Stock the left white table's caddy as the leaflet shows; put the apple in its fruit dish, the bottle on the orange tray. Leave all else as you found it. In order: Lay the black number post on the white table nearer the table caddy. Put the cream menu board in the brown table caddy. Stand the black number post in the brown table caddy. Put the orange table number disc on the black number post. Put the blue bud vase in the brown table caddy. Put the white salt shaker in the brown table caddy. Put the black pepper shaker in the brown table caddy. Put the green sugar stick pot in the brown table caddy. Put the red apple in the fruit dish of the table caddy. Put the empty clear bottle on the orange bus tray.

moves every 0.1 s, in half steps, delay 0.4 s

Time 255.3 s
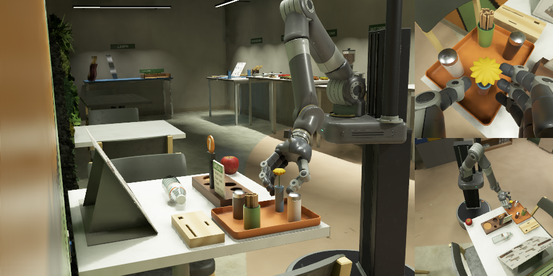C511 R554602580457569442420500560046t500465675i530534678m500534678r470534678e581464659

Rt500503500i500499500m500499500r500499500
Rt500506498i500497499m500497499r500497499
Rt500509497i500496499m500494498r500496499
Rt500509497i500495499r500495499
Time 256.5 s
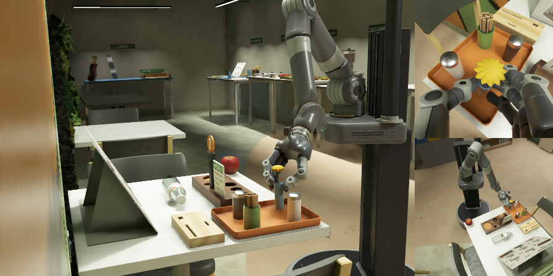C511 R554599579457569442420500560022t500479674i530516676m500524679r470516676e584461660

hold
hold
hold
R495480511t500508498i500499500m500488496r500499500
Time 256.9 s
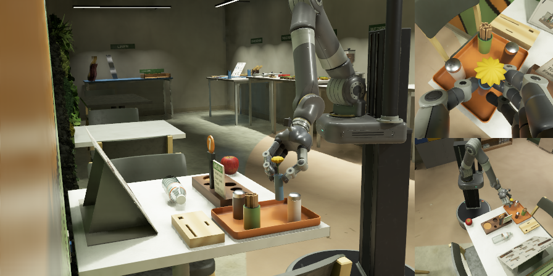C511 R553593579457569442420500560022t500479675i530515676m500524679r470516676e589457663

R489464527500498500500
R470472552500496500500
R452490572500496500500
R443500579500496500500t500506498m500489497e481498565
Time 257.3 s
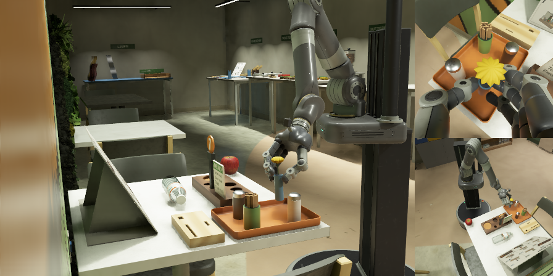C511 R554593580457569442420500560022t500479675i530515676m500524679r470516676e589457663

R445500579500496500500t500505498i500501500m500490497r500501500e481502565
R449500581500496500500t500504499r500501501e482504571
R453500580500496498500t500503499m500491498e485506576
R457500580500496500500m500489497
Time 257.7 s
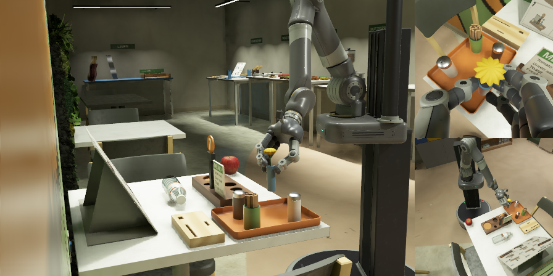C511 R547588590458569442419500559021t500480675i530514676m500524679r470515676e592453674

R459498577500496500500i500501501m500490497r500501500
R456498572
R447498567500496500500
R441498561
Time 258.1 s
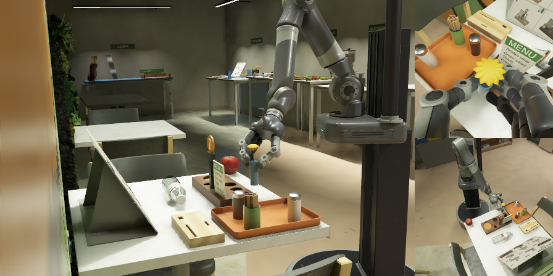C511 R536588608460570441417500556022t500479675i530515676m500524679r470516677e588453690

R438498556498496500500
R441498545
R440498539500498500500
R441498531500496500500
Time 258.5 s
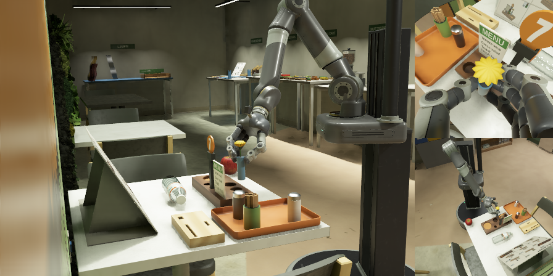C511 R526588624461570440416500554022t500478676i530516677m500523679r470516677e586457709

R443498529500496500500e484598599
R446498519500494500500e481584565
R455502481498484500500e462590539
R467510458498478500500e450588516
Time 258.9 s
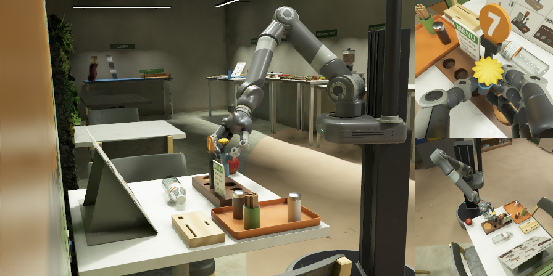C511 R512588635463570439414500552022t500478676i530516677m500523679r470517677e582471733

R480520464500484502500e460560499
R491520479500492502500
R499512494
hold
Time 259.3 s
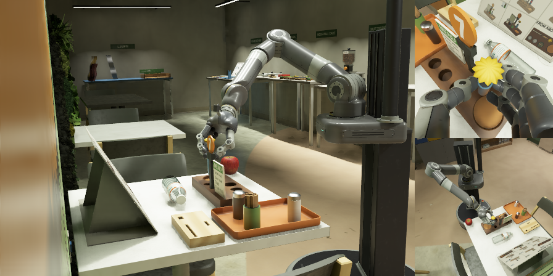C511 R501588637468569436411500545022t500478676i530516677m500523679r470517677e576493750

hold
hold
R502504500500500502500
R502512500500500504500
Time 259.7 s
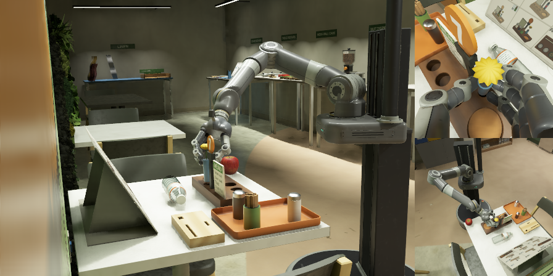C511 R498592632473569433407500538022t500478676i530516677m500523679r470517677e570502750

R502518498
R502522500
R500524502
R500524502502500500500
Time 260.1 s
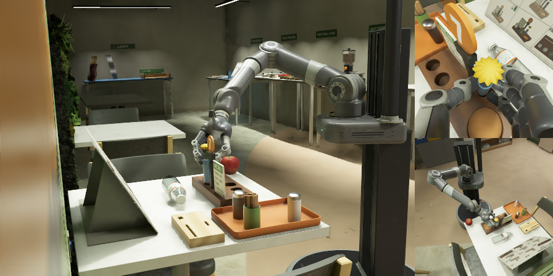C511 R498592632472569433407499538022t500478676i530516677m500523679r470517677e570502750

R500524500
R500522498
R500514500
hold
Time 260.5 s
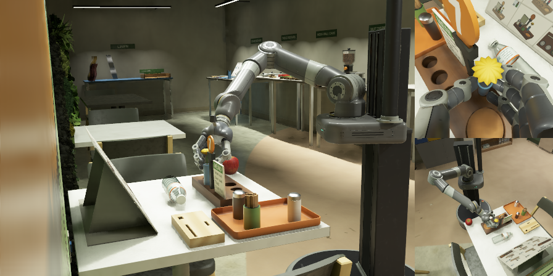C511 R498597632471569433407498538022t500478676i530516677m500523679r470517677e569502749

hold
Rm500490497
Rt500504499m500492498
Rt500501500m500497499
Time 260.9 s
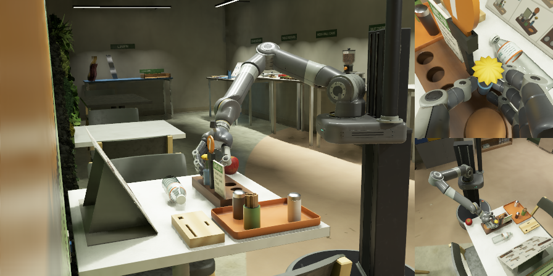C511 R498601632471569434407498538022t500478676i530516677m500523679r470517677e567503747

Rt500499500i500501500m500501500r500501500
Rt500498500i500503500m500502500r500503500
Rt500496500i500504500m500503500r500504500
Rt500495500i500505500m500504500r500505500
Rt500488500i500514501m500511500r500513501
Rt500484500i500519501m500514500r500518501
Rm500510499r500515501
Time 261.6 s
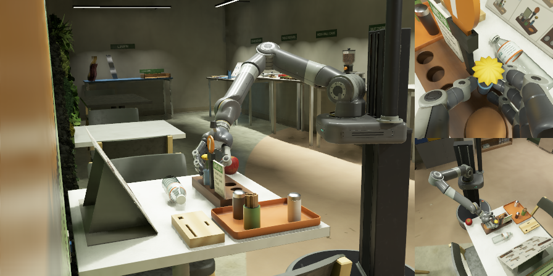C511 R498601632471569434407498538026t500476676i530518677m500525679r470518677e567503747

Ri500509500r500509500
hold
Rr500502500
hold
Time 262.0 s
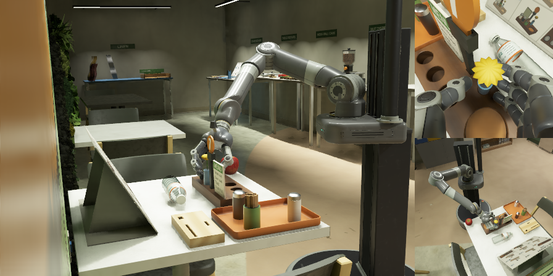C511 R498601632471569434407498538050t500464676i530534678m500537679r470533678e567503747

hold
R502498504
R511486525
R517470544
R517442542
R515420528500502498500e553478536
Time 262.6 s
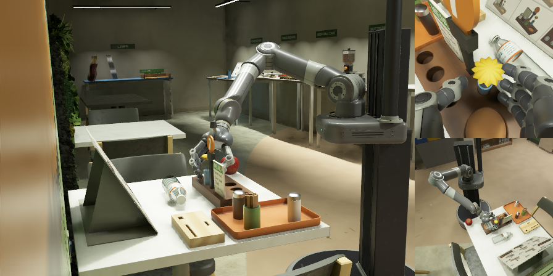C511 R498601632471569434407498538058t500459676i530539678m500540678r470539678e567503747

R527416503e544456513
R540424481502502498500e535436490
R560458461502504498500e526422465
R579494450e519412441
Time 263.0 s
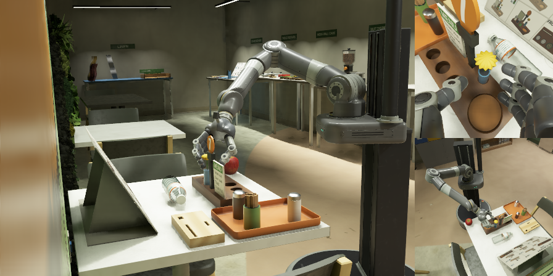C511 R501592640471569434408498538058t500458676i530539678m500540678r470539678e575501754

R579510452500502500500e514414430
R571510457502502500500e514416416
R567512456502502498500
R563512450e516420383
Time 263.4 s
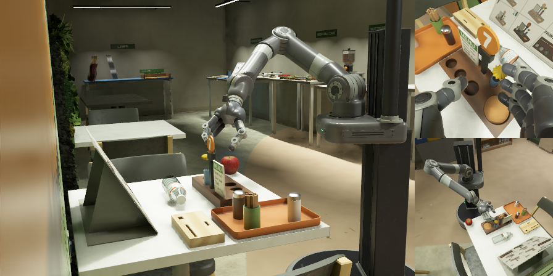C511 R512579635470571436409499541058t500458676i530539678m500540678r470539678e583487752

R558510447500502498500e515438389
R552510444502502498500e510454394
R547510438502502500500e504468401
R544512432502502500500e501480409
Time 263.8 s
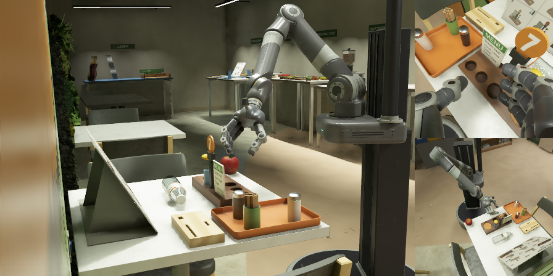C511 R528582625469571437410499543058t500458676i530539678m500540678r470539678e587466732

R542510429502504500500e500488415
R542508427e499492422
R546510426502502500500e497496426
R550510426502504498500e497502428
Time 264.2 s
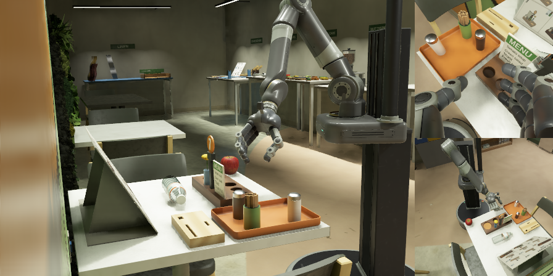C511 R540584611469572438410499544058t500458676i530539678m500540678r470539678e589455708

R553512423e496506430
R555512419502504500500e490512431
R550512415e488516431
R540512417502504498500e495516426
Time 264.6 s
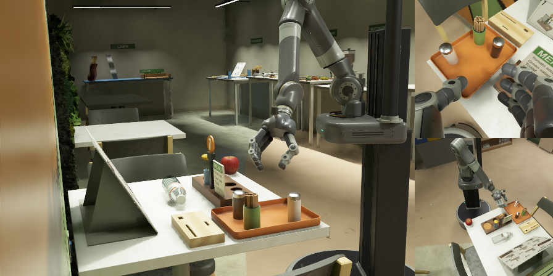C511 R549587594468573439411499546058t500458676i530539678m500540678r470539678e589453690

R532512428e508512429
R525508441e515508440
R516504462500502500500e512506462
R506500485e504502485
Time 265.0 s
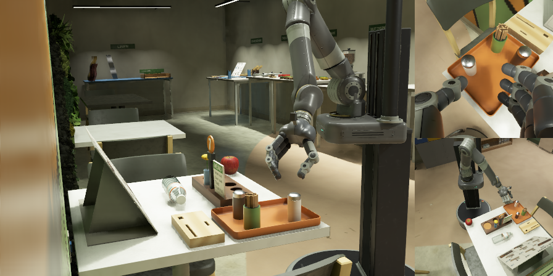C511 R561589576467574441412500548058t500458676i530539678m500540678r470539678e586456674

hold
hold
R498502498
R491518489
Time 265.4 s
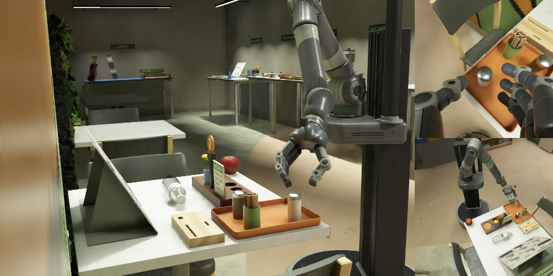C511 R565591564467574442413500550058t500458676i530539678m500540678r470539678e588458661

R484534480
R483538478
R488532481
R490526487
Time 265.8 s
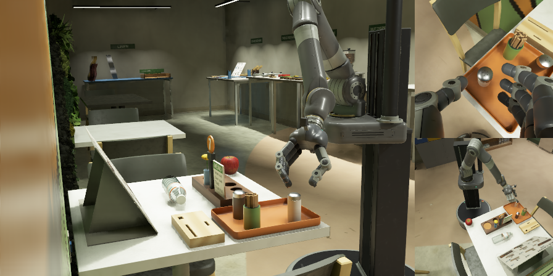C511 R565592564467574442413500550058t500458676i530539678m500540678r470539678e588458661

R493520489
R495510495
hold
R500498500
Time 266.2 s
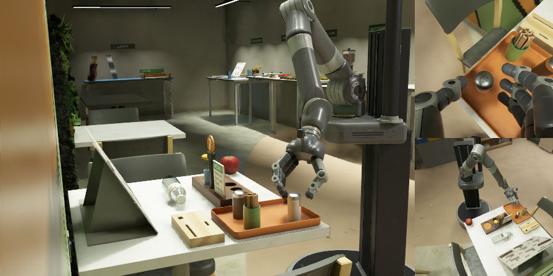C511 R562599559467574442413500550058t500458676i530539678m500540678r470539678e581466655

hold
R500500500
hold
Rt500508500i500491500m500492500r500492500
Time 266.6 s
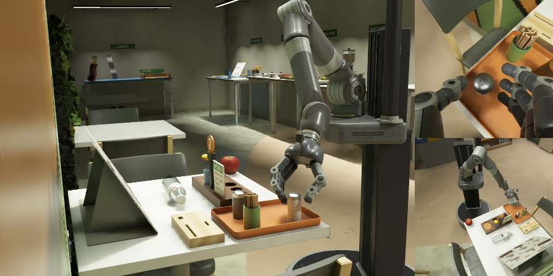C511 R561601558467574442413500550058t500458676i530539678m500540678r470539678e578468654

Rt500512500i500488500m500488500r500488500
Rt500512500i500488500m500488500r500488500
Rt500502500i500499500m500499500r500499500
Rt500506498i500496499m500497499r500497499
Rt500502500i500498500m500499500r500499500
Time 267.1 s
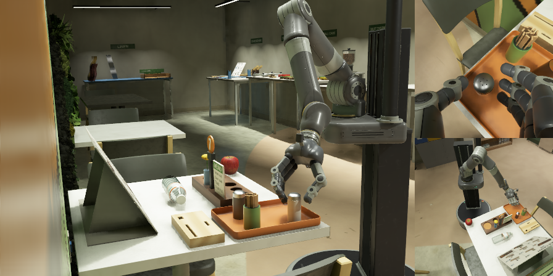C511 R561602558467574442413500550046t500464676i530533678m500533678r470533678e578468654

Rt500506498i500495499m500496499r500496499
Rt500510498i500495499m500494499r500494499
Rt500512497i500494499m500493499r500494499
Rt500510497i500496499
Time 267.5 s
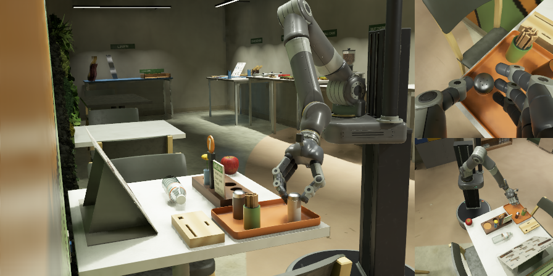C511 R561602558467574442413500550036t500470675i530528678m500529678r470528678e578468654

R500492500t500509497i500496499m500489497r500496499
R500478500t500507498m500488497
R500464500t500506499i500499500m500489498r500498500
R502456500t500505499m500491498r500499500
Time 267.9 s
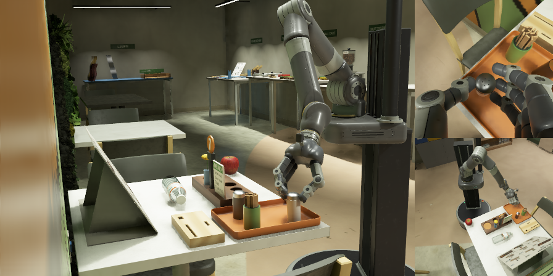C511 R561601558467574442413500550032t500475675i530522677m500530678r470522677e578468654

R500464500t500504499i500501500
R500482500t500502499i500502500m500493498r500501500
Rt500501500i500503501r500502501
Rt500500501m500494498r500503501
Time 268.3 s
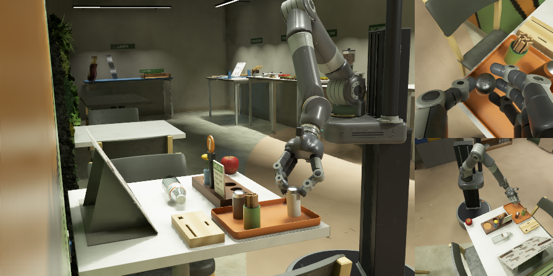C511 R561596558467574442413500550032t500475675i530519676m500530679r470521677e582465655

Rt500502500m500492498r500502501
R489498513500502500500m500493498
R472496536500506500500m500494499
R456492556500510500500t500503499m500495499
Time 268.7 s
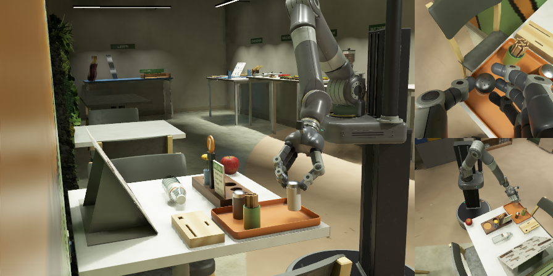C511 R561592558467574442413500550033t500473675i530521677m500529679r470522677e586461657

R446490571500514500500t500502499
R441490578500514500500i500501500m500496499
R437492580500514500500
R435492580500516500500m500495499
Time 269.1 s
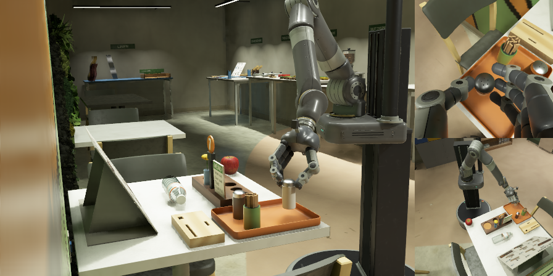C511 R556592563465574443415500552033t500472676i530522677m500528678r470523678e586461659

R435490580500516500500t500504499i500499500m500494499
R440490576500516500500t500505499r500499500
R446492569500514500500
R458500551500510500500
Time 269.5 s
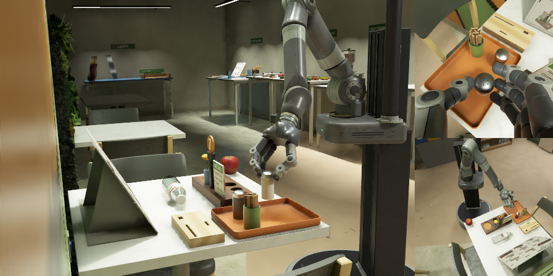C511 R543590581459574447421500562033t500472676i530523677m500529678r470523678e585457670

R474512531500506500500t500503499m500495498
R488516516t500502500i500501501r500501500
R496510504502502502500t500501500m500495499
Ri500501500m500496499
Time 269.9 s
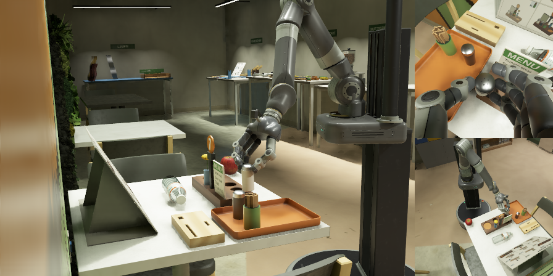C511 R530588597453574452428500570033t500473676i530522677m500529679r470523678e586456681

Rr500501500
hold
R500502502i500501500
R502506500t500501499
